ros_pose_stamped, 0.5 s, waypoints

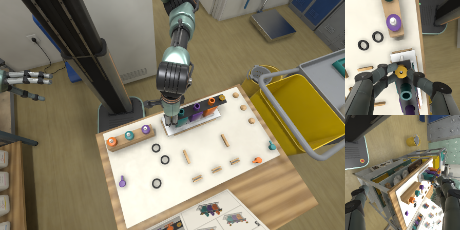R 188 -76 196, -3 76 -65, 1 65 76, 126, tips 0 -75 146, 12 74 147, -12 74 147. L 335 356 148, 0 0 -100, -100 2 0, 17, tips 0 17 145, 12 -17 147, -12 -17 146. Base. Camera 552 303 692, -37 11 -92, 17 98 5
right_pose: {position: {x: 0.1878, y: -0.0759, z: 0.1958}, orientation: {x: 0.003, y: -0.909, z: -0.416, w: 0.017}}
right_gripper: {position: 0.1261}
right_thumb: {thumb_x: 0.0000, thumb_y: -0.0749, thumb_z: 0.1456}
right_index: {index_x: 0.0115, index_y: 0.0737, index_z: 0.1467}
right_middle: {middle_x: -0.0115, middle_y: 0.0737, middle_z: 0.1467}
left_pose: {position: {x: 0.3345, y: 0.3555, z: 0.1482}, orientation: {x: 0.699, y: -0.715, z: 0.002, w: 0.002}}
left_gripper: {position: 0.0165}
left_thumb: {thumb_x: 0.0000, thumb_y: 0.0167, thumb_z: 0.1452}
left_index: {index_x: 0.0115, index_y: -0.0173, index_z: 0.1467}
left_middle: {middle_x: -0.0115, middle_y: -0.0166, middle_z: 0.1464}
base: {forward: 0.0000, left: 0.0000, turn_left: 0.000}

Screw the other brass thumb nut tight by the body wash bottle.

right_pose: {position: {x: 0.1881, y: -0.0767, z: 0.1957}, orientation: {x: 0.002, y: -0.909, z: -0.416, w: 0.017}}
right_index: {index_x: 0.0115, index_y: 0.0736, index_z: 0.1468}
right_middle: {middle_x: -0.0115, middle_y: 0.0736, middle_z: 0.1468}
left_pose: {position: {x: 0.3353, y: 0.3566, z: 0.1483}, orientation: {x: 0.194, y: -0.981, z: 0.001, w: 0.003}}
left_gripper: {position: 0.0019}
left_thumb: {thumb_x: 0.0000, thumb_y: 0.0064, thumb_z: 0.1410}
left_index: {index_x: 0.0115, index_y: -0.0092, index_z: 0.1441}
left_middle: {middle_x: -0.0115, middle_y: -0.0102, middle_z: 0.1442}
base: {forward: -0.0002, left: 0.0006, turn_left: 0.000}
